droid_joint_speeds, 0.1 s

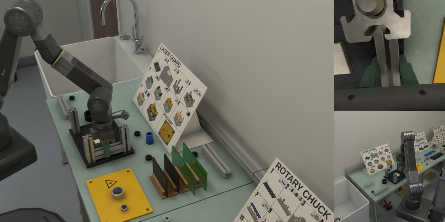R joints 51 40 92 0 48 -30, 310 -408 917, 0 0 -100, -34 -94 0, 30. Torso joints 477. Base. Camera -377 -1413 1923, 59 58 -57, 70 -72 -1

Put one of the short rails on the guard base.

[0.00, 0.02, 0.01, 0.00, -0.03, 0.00, 1.00, 0.000, 0.000, 0.000, 0.00]
